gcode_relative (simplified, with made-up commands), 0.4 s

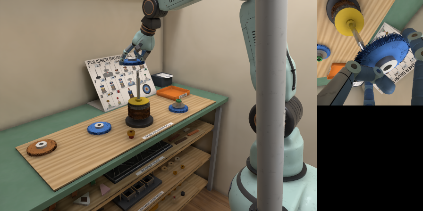R 544 2 310, 45 -1 -89, 89 0 45, 92, tips 0 26 97, 60 30 151, -61 32 151. Base. Camera -182 671 535, 61 -68 -40, -75 -67 0

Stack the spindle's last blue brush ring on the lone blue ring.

G91 G1 X39.0 Y79.7 Z-4.6 A-0.1 B0.0 C3.6 S77.2
